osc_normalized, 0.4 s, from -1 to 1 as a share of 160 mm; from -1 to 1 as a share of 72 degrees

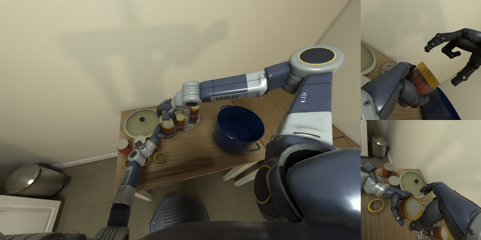R 479 -42 273, 0 0 -100, 77 64 0, 90, tips 15 -6 124, 24 99 125, 6 99 126, -10 40 66, -21 39 60. L 477 -66 189, 0 -100 5, -100 -1 -8, 43, tips 15 -15 123, 21 -78 125, 4 -68 125, -13 -68 121, -28 -78 109. Base. Camera 107 -18 742, 60 -14 -79, -23 -97 0

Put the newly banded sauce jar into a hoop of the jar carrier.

[0.002, -0.011, -0.172, 0.000, 0.000, 0.000, -0.89, 0.000, 0.000, 0.000, 0.000, 0.000, 0.000, 0.000, 0.000, 0.000, 0.000, 0.000, 0.000, 0.000, 0.000, 0.000, 0.010, -0.011, 0.003, -0.031, -0.026, 0.000, 0.41, 0.000, 0.000, 0.000, 0.000, 0.000, 0.000, 0.000, 0.000, 0.000, 0.000, 0.000, 0.000, 0.000, 0.000, 0.000, 0.000, 0.000, 0.000]
